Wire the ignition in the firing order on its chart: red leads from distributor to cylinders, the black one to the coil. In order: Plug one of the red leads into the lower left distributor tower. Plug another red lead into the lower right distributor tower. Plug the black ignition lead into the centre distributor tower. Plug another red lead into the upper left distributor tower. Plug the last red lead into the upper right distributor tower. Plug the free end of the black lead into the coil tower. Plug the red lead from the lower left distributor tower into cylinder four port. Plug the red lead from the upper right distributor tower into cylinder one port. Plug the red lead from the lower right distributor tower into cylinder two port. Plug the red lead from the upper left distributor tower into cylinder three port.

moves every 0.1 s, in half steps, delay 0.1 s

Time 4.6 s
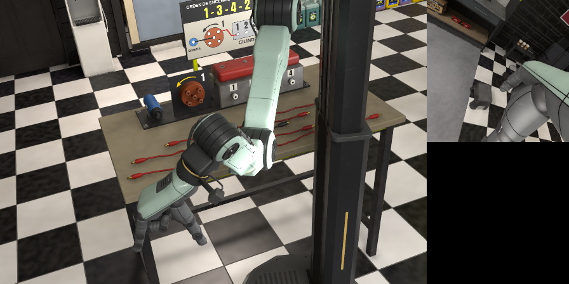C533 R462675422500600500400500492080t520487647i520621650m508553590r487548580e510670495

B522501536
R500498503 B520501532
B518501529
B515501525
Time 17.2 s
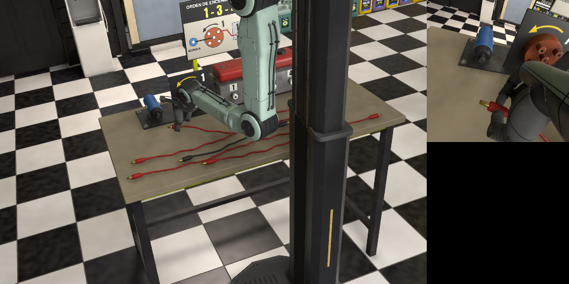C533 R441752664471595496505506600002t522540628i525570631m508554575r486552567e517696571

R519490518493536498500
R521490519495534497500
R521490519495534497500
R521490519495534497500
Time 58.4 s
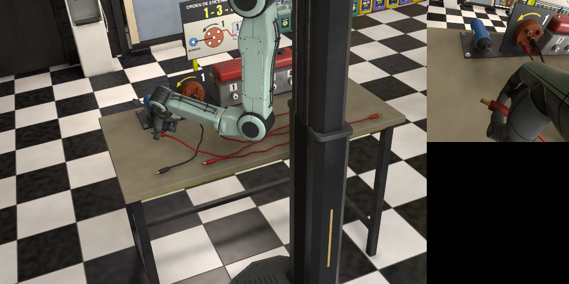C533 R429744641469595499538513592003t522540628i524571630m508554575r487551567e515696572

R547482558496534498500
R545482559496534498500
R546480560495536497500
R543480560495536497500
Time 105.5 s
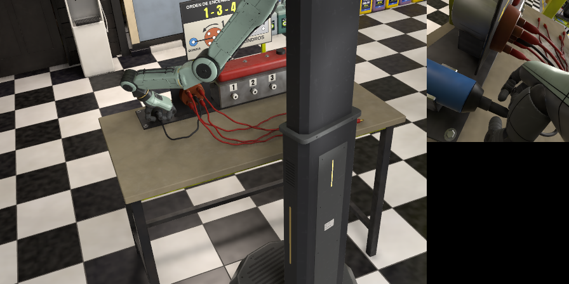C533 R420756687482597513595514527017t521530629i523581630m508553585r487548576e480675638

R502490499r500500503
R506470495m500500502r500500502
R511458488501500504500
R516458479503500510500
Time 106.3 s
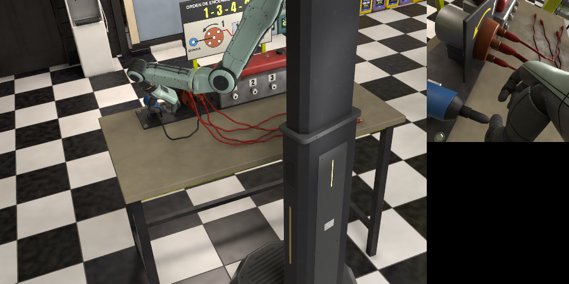C533 R430743682471594519594524523015t522532629i523581630m508552589r487548580e499687631

R599502518505524516500
R602506521504526512500
R602506521503526507500
R606506520504526505500i499502500
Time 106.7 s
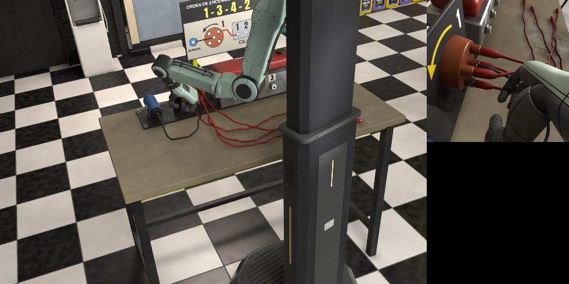C533 R451744687465590528594534507013t522532629i524577630m508552589r487548580e518693627

R610504519505526503500i499504501
R614504521504526502500i498507501
R617506524503526500500i498509502
R613506525502526499500i498508501
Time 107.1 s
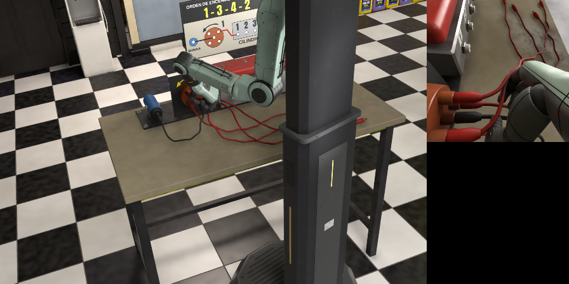C533 R473744691469588536593536491017t518530630i523580630m508552589r487548580e531696622

R615504525502528496500t505502498i499505501
R614502529500530497500t507502498
R612502530500530497500i500500499
R609502527503528497500t506505498i501496498m500500499r500500499
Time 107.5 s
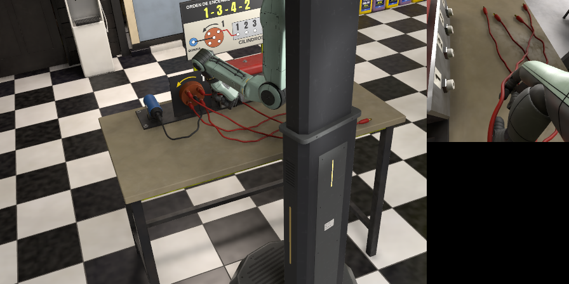C533 R494745696479589541591533476019t518531629i522585631m508552589r487548580e537696618

R605502525502528496500t504508498i501492497m500500496r500500496
R599502523501528494500t502500501i500499501m500500501r499500500
R596502523499528493500t501496501i500501501m500500502r500500501
R597504525497528490500t500499500i500498500m500500501r500500501
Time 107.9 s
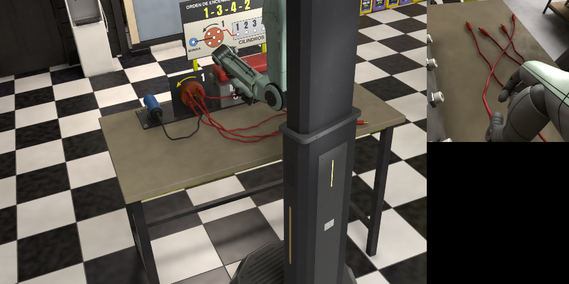C533 R520746702491589545584531456014t523534628i523581630m508552589r486548579e541696614

R597504522497526490500t500498500i500499500m500500501r500500501
R596504520498526491500t500501500i500498500m500500499
R598504519497526490500t500498501i500501501m500500501
R599502520495526491500
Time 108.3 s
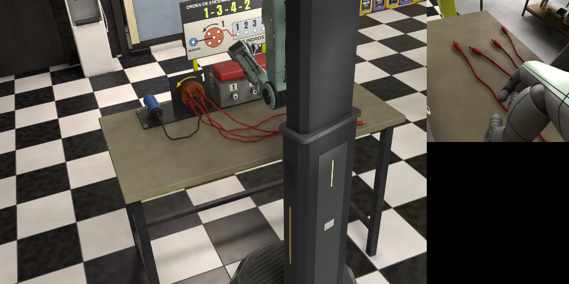C533 R540746706503590543577525441014t522533628i523580630m508552589r486548579e539696616

R600502525494526492500
R602502528494526492500
R601502529494526492500
R599504528492526491500
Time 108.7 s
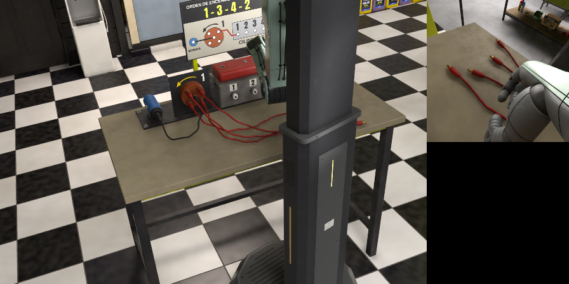C533 R562747711515592537565519426015t522532629i523580631m508552590r486548580e538696624

R600504525491526492500
R598502526491526495500
R598500526489526496500
R594506524485522497500
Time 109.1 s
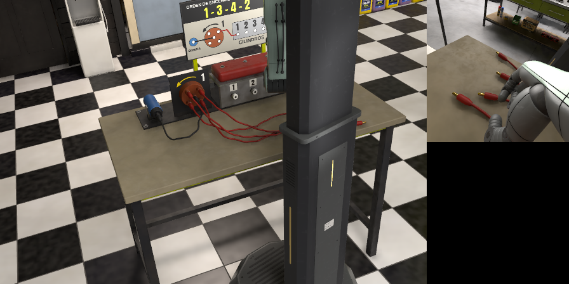C533 R588748717525594524548510413015t522532629i523580631m508552590r486548580e543693643

R570528520483516498500
R544546516484512500500
R522546508
R504534502497500500500
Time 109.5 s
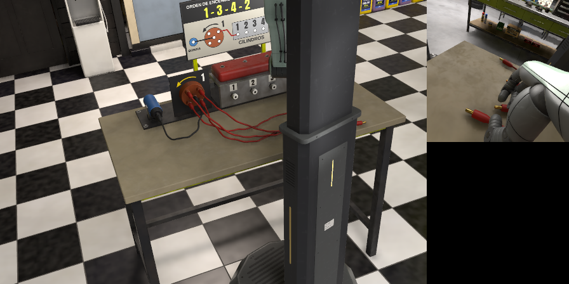C533 R599755719527596512539500408015t522532629i523580631m508552590r486548580e548688656

R497520497
hold
hold
hold
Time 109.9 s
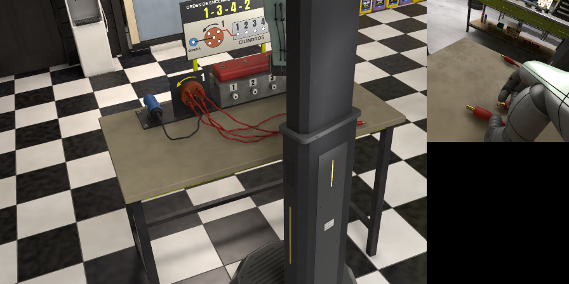C533 R599759719527596512540500408015t522532629i523580631m508552590r486548580e548687658

R511510507
R519522511
R522532511
R519536511t500502500i500498500
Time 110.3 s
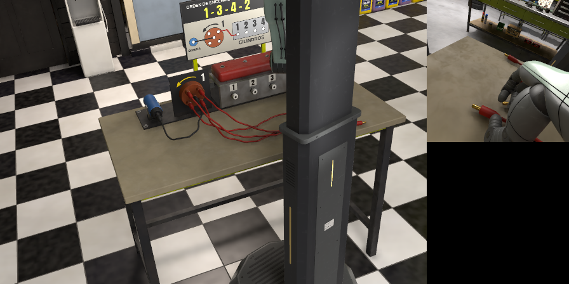C533 R602763721527596511539500408015t522532629i523580631m508552590r486548580e549686660

R511532507t500501500i500499500
R503526503t500503499i500497499m500500499r500500499
R500516500t500501500i500499500m499500500r500501500
hold
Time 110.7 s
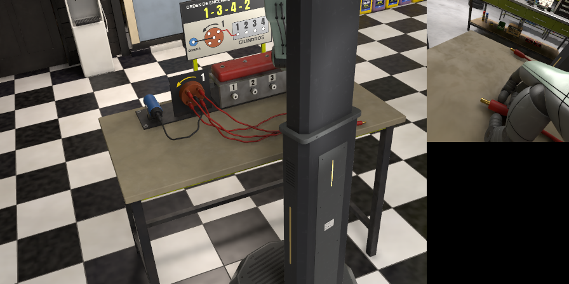C533 R604770722527596511539500408012t523534628i523578630m508552589r486548579e552683666

Rt500502500i500498500m500500499r500500499
R500500500t500504499i501496498m501500496r500500496
Ri501495498
Rt500504499i501495499m500500496r500500496
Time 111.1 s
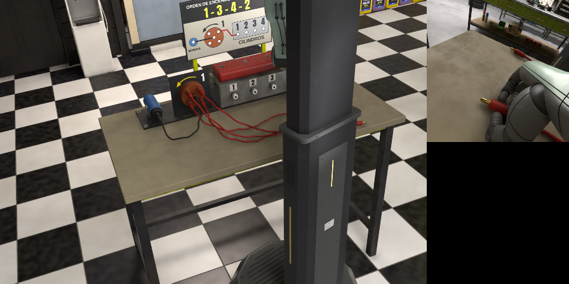C533 R604770722527596512540500408007t523537628i524575629m508552586r486549576e552683666

Rt500503499i500496499m500500496r500500497
Ri500498500m500500496r500500497
Ri500498500m500500496r500501497
Rt500502500m500500496r500501497
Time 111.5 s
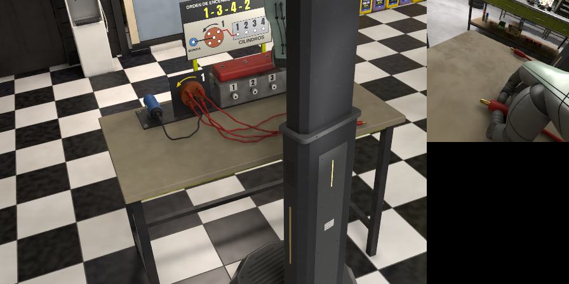C533 R604770722527596512540500408004t523539627i524573629m508552581r486549572e552683666

Rt500503500i500497500m500500496r500501497
Ri500496499m500500497r500501497
Rt500504499m500501497
Ri501496498r500501498
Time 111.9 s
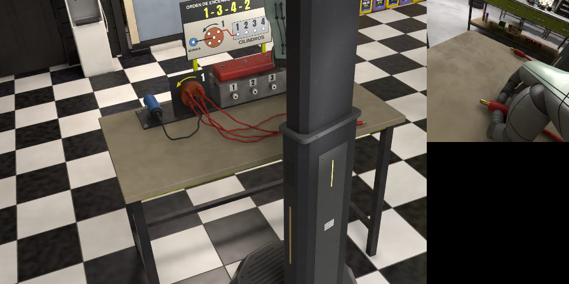C533 R604769722527596512540500408003t522539628i524572630m508553577r486550569e552683666

R500498500t501506498i501495498m500501499r500501499
R500480500i501494498
R500460500t501507498
R497442500500494500500i501493497
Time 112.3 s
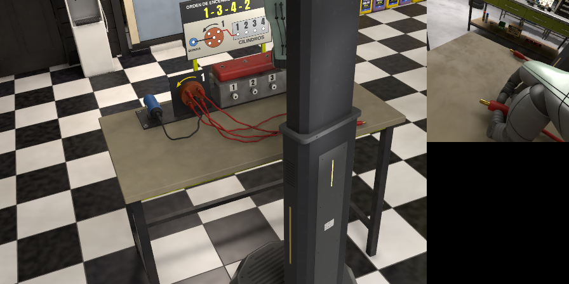C533 R604765722527596512540500408003t522540628i524571630m508554576r486551568e551684664

R493434498498486501500t501508497i502492496
R489450499498478504500
R483476501498470504500t501509496
R478492502498464504500i501492496
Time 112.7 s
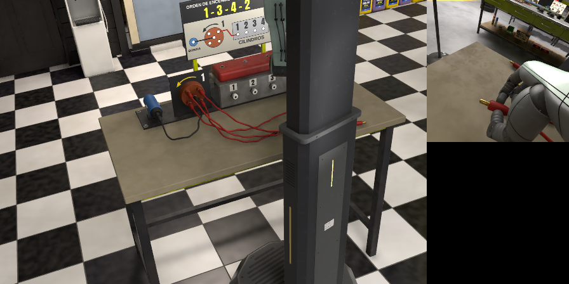C533 R602755722523596515551501414003t522540628i525571630m508554576r486551568e549687657

R477496500498464504500
R477494500498464504500
R480492501498464504500
R480494501498464504500
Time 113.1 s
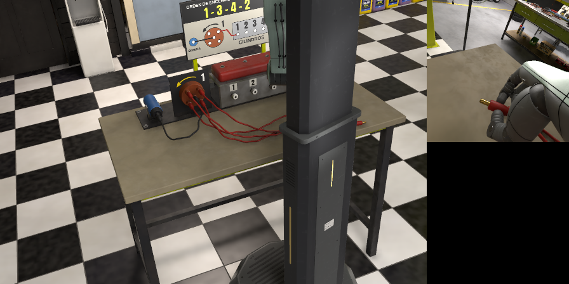C533 R596753723514597519575502434003t522540628i525571630m508554576r486551568e545692645

R480494501499466506500
R478494502499466506500
R478494502498464504500
R478494502498464504500
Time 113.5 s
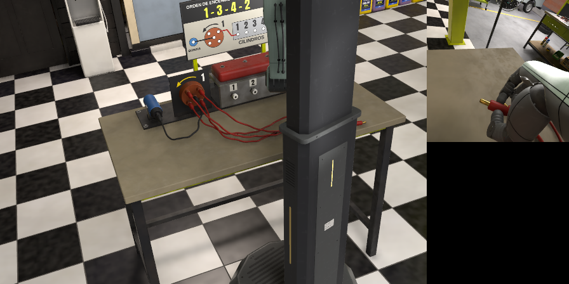C533 R591752723505598520590504457003t522540628i525571630m508554576r486551568e542694637

R478494502499464506500
R480494501499466506500
R481494502499466506500
R480494504499464506500
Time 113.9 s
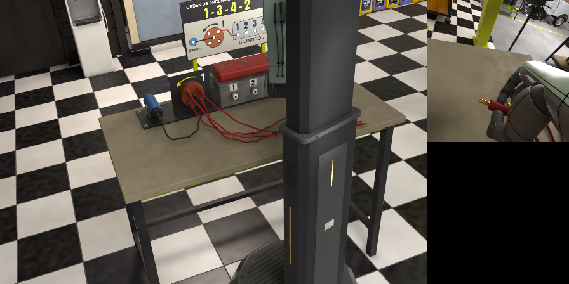C533 R586751724496598519598508483003t522540628i525571630m508554576r486551568e541695630

R480494504498464504500
R480494504498466504500
R478494502499466506500
R478496505499466506500
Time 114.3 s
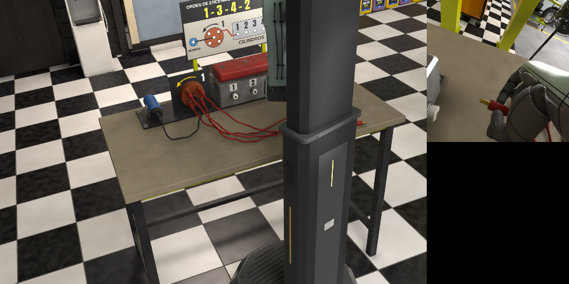C533 R581749724488598515599511510003t522540628i525571630m508554576r486551568e540696624

R478498510499466506500
R478514523498476504500
R479532538500488503500
R483534542
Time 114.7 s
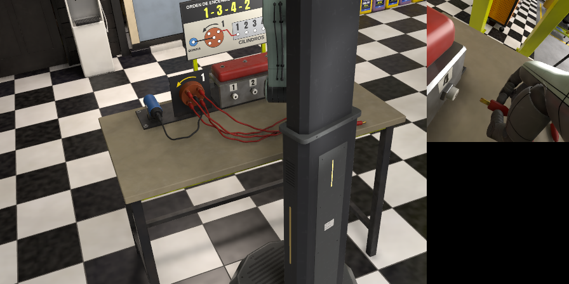C533 R576753729482598511595514528003t522540628i525571630m508554576r486551568e541696626

R489524534500498500500
R494512518
hold
hold
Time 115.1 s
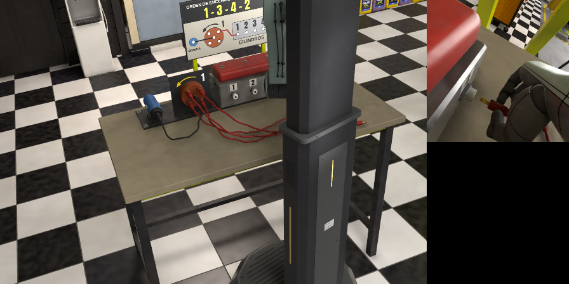C533 R574756734482598510595514529003t523540628i525571630m508554576r486551568e541695630

hold
hold
hold
hold
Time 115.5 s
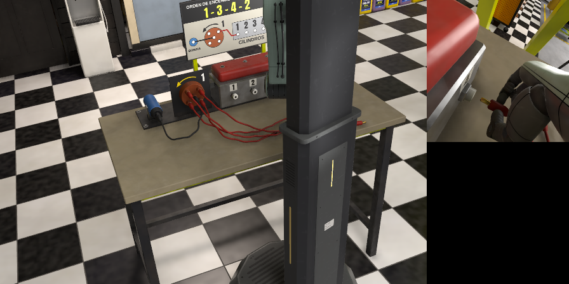C533 R574756734482598511595514529003t523540628i525571630m508554576r486551568e541695630

hold
hold
hold
hold
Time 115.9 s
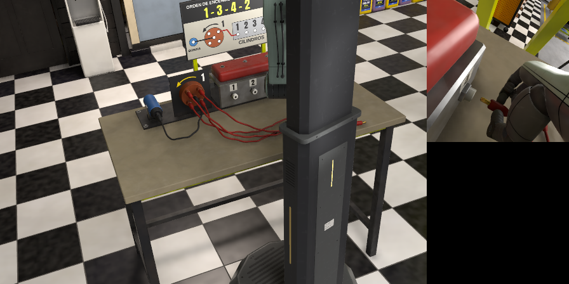C533 R574756734482598511595514529002t523540628i525571630m508554576r486551568e541695630

hold
hold
hold
hold
hold
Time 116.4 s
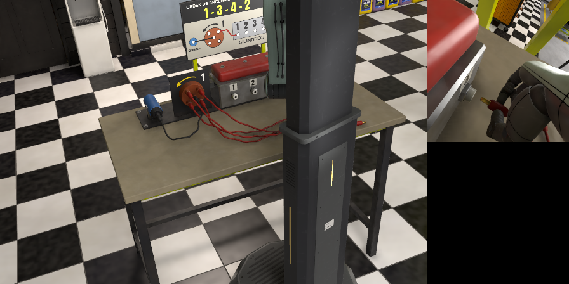C533 R574756734482598511595514529002t523540628i525571630m508554576r486551568e541695630

hold
hold
hold
hold
hold
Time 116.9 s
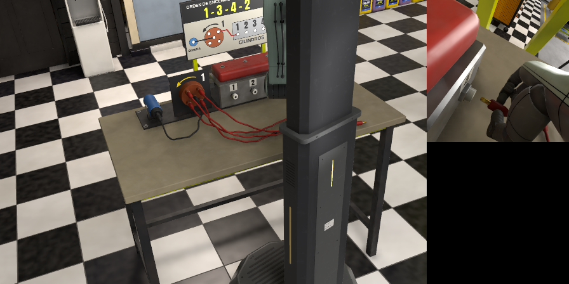C533 R574756734482598511595514529002t523541628i525571630m508554576r486551568e541695630

hold
hold
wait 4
R495502509
R491504518
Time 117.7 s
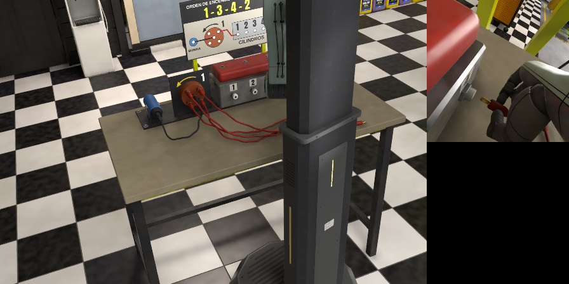C533 R574756734482598511595514529002t523541628i525571630m508554576r486551568e541695631

R491504518
R494500515
R496498514
R496500511
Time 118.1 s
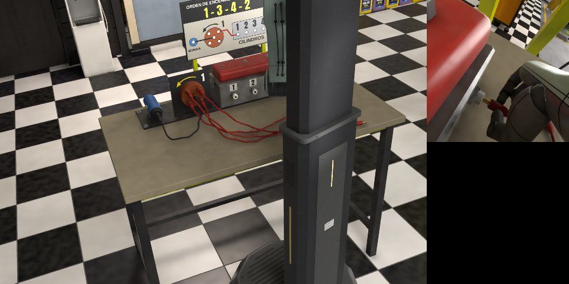C533 R572757738482598511595514529002t522541628i525571630m508554576r486551568e541695634

hold
hold
R498498507
Rt503510496i502490495
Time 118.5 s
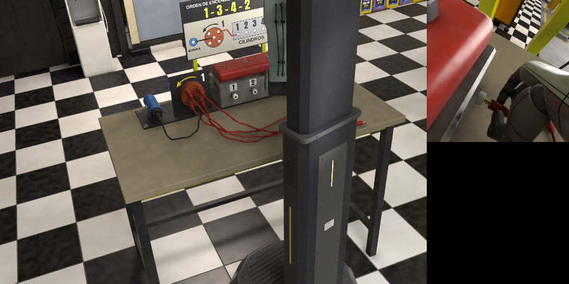C533 R572757738482598511595514528002t522541628i524571630m508554576r486551568e541695634

R494494512500496500500t503512495i502488494
R492490519500494500500
R490490523502494499500t503512495
R488494523
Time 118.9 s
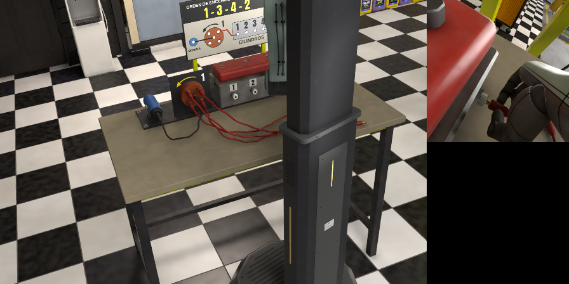C533 R571756740482598510594514531002t522542628i524571630m508554576r486551568e541694636

R488496523
R486494527501498502500t502512495
R486496527
R486498524
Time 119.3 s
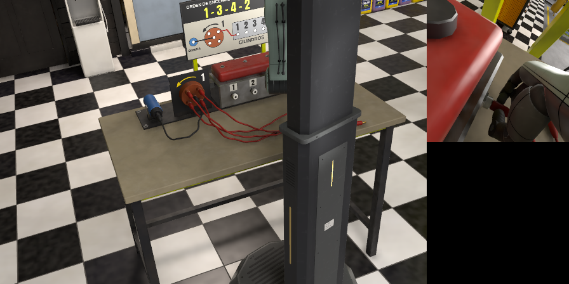C533 R570755742482598510594514531001t520543628i524572631m508554576r486551568e542694638

R486498521
R489498519
R493498513
R497500505
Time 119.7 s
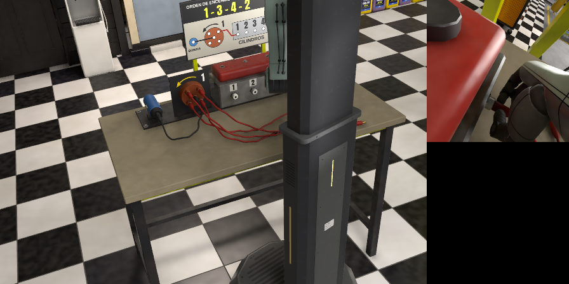C533 R570755742482598510594514531001t519543628i524572631m508554576r486551568e542694638

R500500500
R503500497
R505502496
R506502495
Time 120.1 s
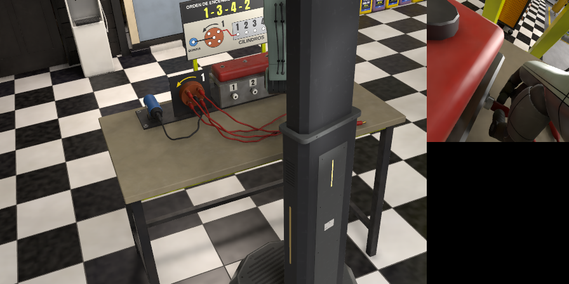C533 R571755742481598511594514532001t521542628i524572631m508554576r486551568e542694637

R506502495
hold
hold
Rt502509496i502491496
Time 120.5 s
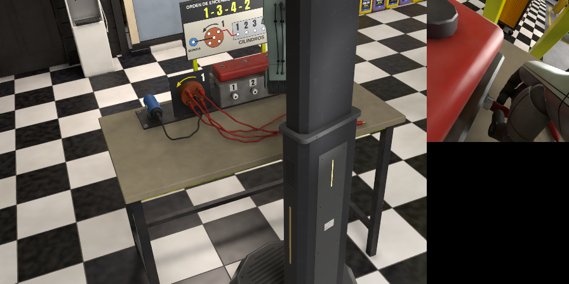C533 R571756742482598511593514533001t521542628i524571630m508554576r486551568e542694637

Rt501503499i501497499
R503502495t499500500i500501500
Rt499500500
Rt499500500i499501500
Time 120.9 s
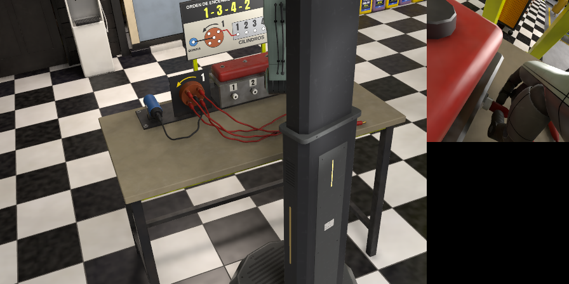C533 R571755742482598511594514532004t521540629i524572631m508554576r486551568e542694636

R500502497t500499500i500501500
Rt500497500i500503500
Rt500493501i499508499m500499504r500499503
Rt501490500i499508499m500499508r500498507
Rt501494500i499505500m500498509r500497508
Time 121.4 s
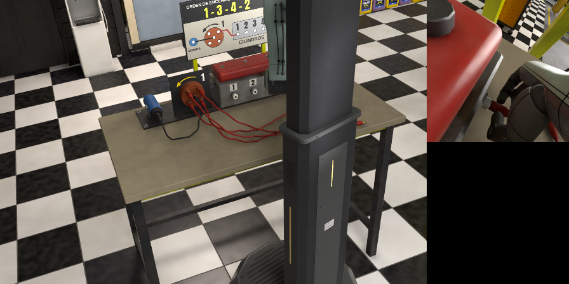C533 R571756741482598510594514532008t521537629i524576631m508553577r486551568e542694636

Rt501499499m500500507r500498508
Rm500500505
R502496499t500501500m500501504r500500503
R505478496
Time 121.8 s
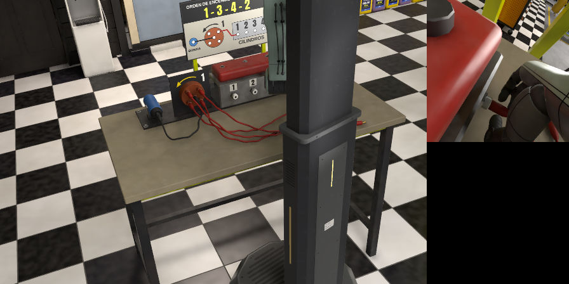C533 R571756741482598510594514532015t522532628i523581630m508552587r486548578e542694636

R508460491r500500501
R517446473500504500500
R525442454500508500500
R525466449498520501500
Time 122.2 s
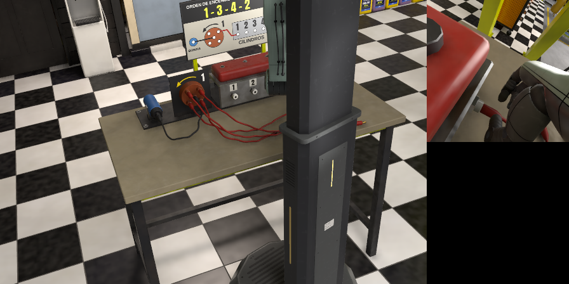C533 R574746737482598511594514530015t522532629i523581630m508553589r486548579e542695632

R524496450497532503500
R525510454497536503500
R524514453495536504500
R524510453497536503500
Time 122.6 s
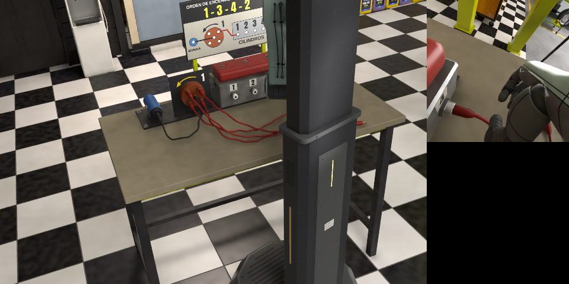C533 R580745726483598514598516507015t522532629i523581630m508553589r486548579e541696628

R522506451498538501500
R521504450497538500500
R521504450497536500500
R519502451499536498500
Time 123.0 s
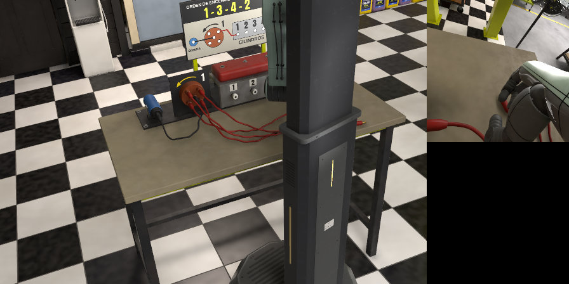C533 R585746715486598518596517479015t522532629i523581630m508553589r486548579e541696624

R518502449497536497500
R518502449496536495500
R518502449496536495500
R518500449498536494500
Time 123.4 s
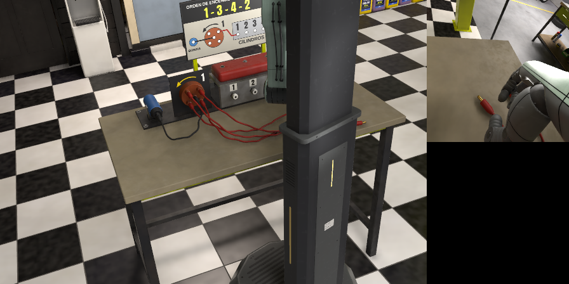C533 R590746704494598519587515453015t522532629i523581630m508553589r486548579e540696621

R515500449498536494500
R514502447498536494500
R514502447498536491500
R511500447498536491500
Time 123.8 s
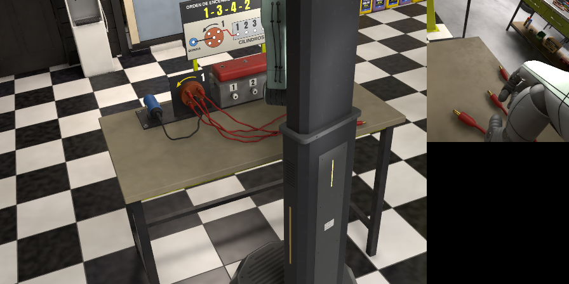C533 R594747692504598519571511430015t522532629i523581630m508553589r486548579e539696618

R511500447500536490500
R510502446504534489500
R506504447508532488500
R506502447507532487500
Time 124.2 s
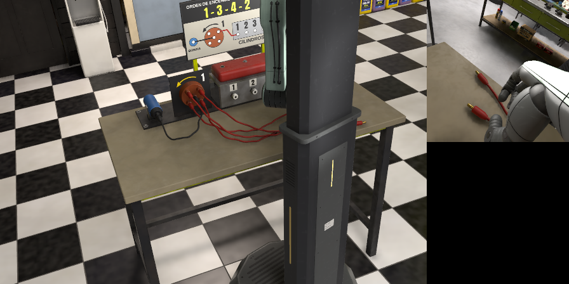C533 R596747680517597519550508414015t522532629i523581630m508553589r486548579e537696612

R507500448503534487500
R505502452495532491500
R504506461491526495500
R504518479489516499500
